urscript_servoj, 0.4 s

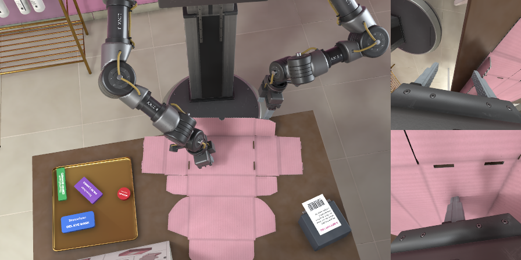R joints 68 11 -108 69 -48 -1 51, 516 -43 817, -3 30 -95, -99 -11 0, 0. L joints 41 40 -78 121 -66 -46 61, 346 162 850, 16 -26 -95, 99 4 15, 80. Torso joints 867. Base. Camera 1203 -71 2391, -46 -1 -89, 6 100 -4
servoj([1.1913, 0.1880, -1.8932, 1.2089, -0.8299, -0.0214, 0.8907]) # right
rq_move(255) # right
servoj([0.7085, 0.6906, -1.3616, 2.1032, -1.1562, -0.7954, 1.0634]) # left
rq_move(69) # left
set_torso([0.867])
set_base([0.000, 0.000, 0.0000])

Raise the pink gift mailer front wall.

servoj([1.1853, 0.1847, -1.8959, 1.1966, -0.8257, -0.0142, 0.8839]) # right
rq_move(252) # right
servoj([0.8983, 0.5432, -1.4109, 1.9078, -1.2520, -0.5504, 1.1450]) # left
rq_move(62) # left
set_base([0.000, 0.000, 0.0003])
